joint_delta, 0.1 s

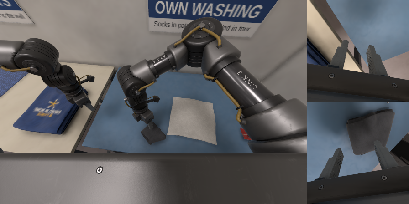R joints 97 -15 -108 104 -72 14 74, 325 39 890, -17 -15 -98, -70 -68 22, 62. L joints 111 53 -118 132 -74 2 -63, 398 338 946, 0 0 -100, -75 -66 0, 38. Torso joints 733. Base. Head 0 57. Camera 120 1 1415, 54 0 -84, 0 -100 0

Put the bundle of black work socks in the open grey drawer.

R495493501490496500528505 L500499500500500500501500 B500500500
